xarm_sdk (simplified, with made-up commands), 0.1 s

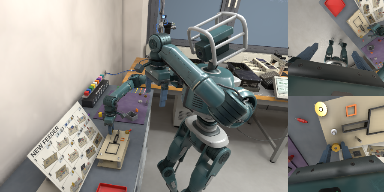R 502 -220 82, 0 1 -100, 51 86 1, 32. L 403 105 476, 0 0 -100, 0 -100 0, 110. Base. Camera 721 656 824, -39 -79 -48, -91 41 5
right.set_servo_cartesian([502.3, -220.2, 81.8, 179.7, -0.2, 149.3])
right.set_gripper_position(246)
left.set_servo_cartesian([403.1, 104.6, 476.2, 180.0, 0.0, 0.1])
left.set_gripper_position(850)
base.move(0.0, 0.0, 0.0)

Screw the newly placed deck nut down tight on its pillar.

right.set_servo_cartesian([501.7, -221.0, 81.8, 179.7, -0.2, 149.2])
right.set_gripper_position(138)
left.set_servo_cartesian([403.3, 104.7, 475.9, 180.0, 0.0, 0.1])
base.move(0.0, 0.1, 0.0)
